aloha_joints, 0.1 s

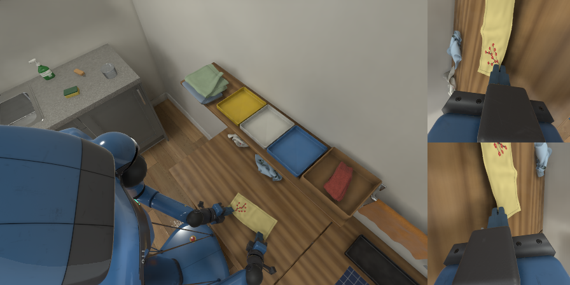R joints -2 -18 112 38 -61 -128, 440 -85 28, 52 55 -65, 62 27 73, 2. L joints -48 -29 119 -41 -59 -15, 367 82 29, 77 -1 -64, -62 -27 -74, 3. Torso joints 659. Base. Camera 260 -185 1138, 15 52 -84, 91 -41 -9
[-0.845, -0.503, 2.081, -0.719, -1.034, -0.254, 0.03, -0.030, -0.311, 1.958, 0.665, -1.061, -2.237, 0.02, 0.659, 0.000, 0.000, 0.000]

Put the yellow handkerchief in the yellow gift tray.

[-0.869, -0.509, 2.070, -0.743, -1.030, -0.225, 0.05, -0.019, -0.329, 1.957, 0.683, -1.046, -2.268, 0.00, 0.659, 0.000, 0.000, 0.000]
